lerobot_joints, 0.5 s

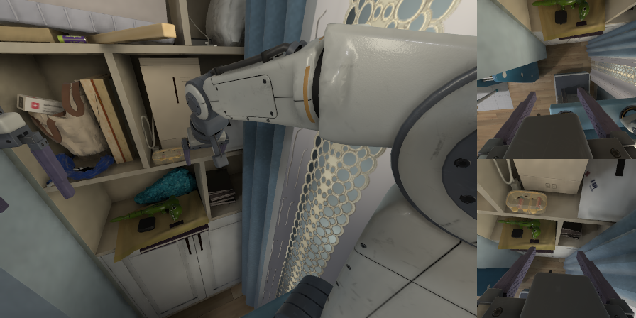R joints -18 -10 111 -14 46 25, 676 -100 70, 58 0 -82, 0 -100 0, 80. L joints 5 -5 88 0 97 -5, 572 211 119, 0 0 -100, 0 -100 0, 80. Torso joints 760. Camera 244 -34 324, 79 -32 -52, -37 -93 0
{"right_j1.pos": -18.3, "right_j2.pos": -10.3, "right_j3.pos": 111.4, "right_j4.pos": -14.2, "right_j5.pos": 45.9, "right_j6.pos": 25.1, "right_grip.pos": 100, "left_j1.pos": 5.1, "left_j2.pos": -4.7, "left_j3.pos": 87.5, "left_j4.pos": 0.0, "left_j5.pos": 97.2, "left_j6.pos": -5.1, "left_grip.pos": 100, "t1.pos": 759.8}

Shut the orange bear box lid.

{"done": true}
